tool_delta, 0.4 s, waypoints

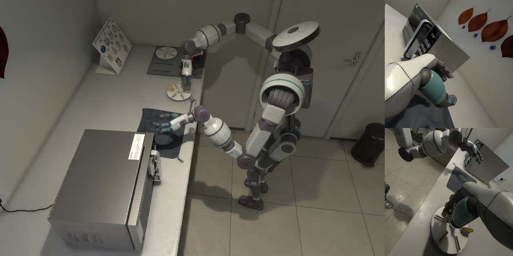R -9 1338 1677, 0 100 1, -17 1 -99, 0, tips 21 47 152, 34 66 154, 9 67 154. L -170 1249 1211, -90 26 36, 37 0 93, 56, tips 21 -20 153, 34 -96 154, 9 -96 154. Base. Camera 1439, 1 73 68, 100 -2 0

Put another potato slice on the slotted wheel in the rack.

R503509527499500497500t501509497i499495498m500495498 L501501499500500500501t500499500i500500500m500500500 B500500500
